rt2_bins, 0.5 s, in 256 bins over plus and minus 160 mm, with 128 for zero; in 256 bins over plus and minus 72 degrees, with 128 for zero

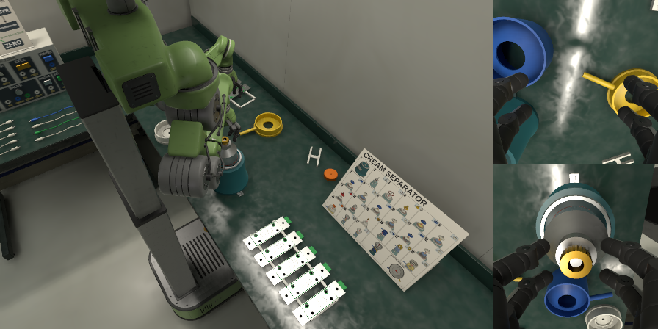R 254 3 1038, -1 0 -100, -100 2 1, 50, tips 19 -33 147, 18 33 147, -18 33 147, -18 -33 146. L 415 245 1001, -1 1 -100, 98 18 0, 94, tips 18 55 147, 18 -55 147, -18 -55 146, -18 55 146. Base. Camera -136 -773 1919, 34 54 -77, 83 -55 -2

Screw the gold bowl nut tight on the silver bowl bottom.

0 128 128 128 128 128 228 155 128 128 128 128 128 128 128 128 128 128 128 128 128 128 128 128 128 128 63 128 128 128 128 128 128 128 128 128 128 128 128 128 128 128
